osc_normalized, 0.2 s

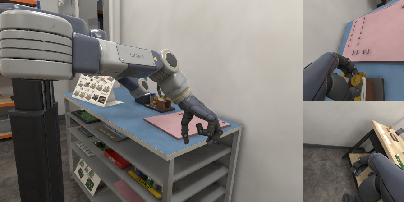R 493 -239 175, 1 -1 -100, 100 0 1, 49, tips 15 14 125, 24 79 126, 6 78 125, -10 40 66, -21 40 60. L 415 589 112, 2 -1 -100, -95 31 -2, 18, tips 15 -31 124, 24 -66 125, 6 -62 125, -10 -43 56, -22 -42 51. Base. Camera 366 -797 428, -2 97 -25, 100 3 4

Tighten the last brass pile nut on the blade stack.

[0.000, 0.000, 0.000, 0.000, 0.000, 0.000, -0.02, 0.000, 0.000, 0.000, 0.000, 0.000, 0.000, 0.000, 0.000, 0.000, 0.000, 0.000, 0.000, 0.000, 0.000, 0.000, 0.000, 0.000, 0.000, 0.005, 0.005, 0.284, 0.57, -0.007, 0.039, 0.006, 0.000, -0.031, 0.007, 0.000, -0.026, 0.006, 0.000, 0.000, 0.000, -0.002, 0.006, -0.001, 0.000, 0.000, 0.000]
